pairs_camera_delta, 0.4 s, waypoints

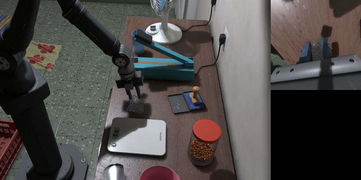R -3 24 1294, 22 71 67, 97 -11 -20, 30. Camera 1759, 0 -72 -70

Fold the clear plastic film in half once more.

position x=+2 y=+6 z=+6 rotation rx=+1.0 ry=-8.3 rz=+8.5 grip=+1
